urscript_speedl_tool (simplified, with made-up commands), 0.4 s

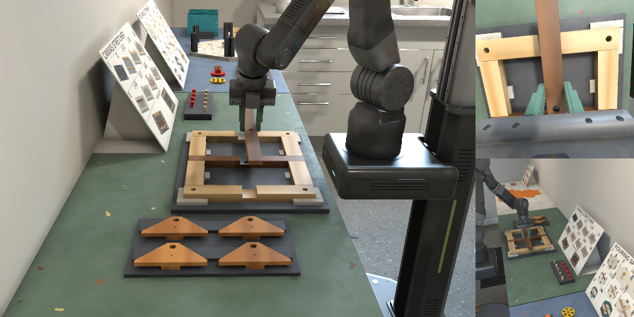R 40 461 1199, -2 98 22, 100 1 3, 29. Base. Camera 1396, 1 42 91, 100 -2 0

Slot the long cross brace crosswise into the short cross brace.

speedl(in_tool([-0.113, -0.023, 0.026, 0.00, 0.00, 0.00]), a=5)
rq_move(210)
set_base([0.000, 0.000, 0.000])
